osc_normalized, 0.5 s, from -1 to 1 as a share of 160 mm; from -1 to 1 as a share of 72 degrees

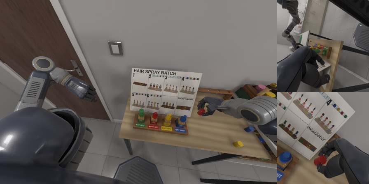R 479 -189 148, 0 0 -100, 95 32 0, 18, tips 15 31 124, 24 65 125, 6 63 125, -10 42 56, -22 41 51. L 301 390 186, 40 -20 -90, 33 94 -6, 19, tips 15 -24 124, 15 -71 126, 7 -44 74, -10 -41 66, -22 -39 60. Base. Camera 105 31 592, 62 26 -74, 39 -92 0

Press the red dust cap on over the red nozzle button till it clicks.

[-0.296, 0.646, 0.154, 0.005, 0.000, 0.072, 0.93, 0.000, 0.000, 0.000, 0.000, 0.000, 0.000, 0.000, 0.000, 0.000, 0.000, 0.000, 0.000, 0.000, 0.000, 0.000, 0.001, 0.002, -0.001, 0.000, 0.000, 0.000, 0.60, 0.000, 0.000, 0.000, 0.000, 0.000, 0.000, 0.000, 0.000, 0.000, 0.000, 0.000, 0.000, 0.000, 0.000, 0.000, 0.000, 0.000, 0.000]
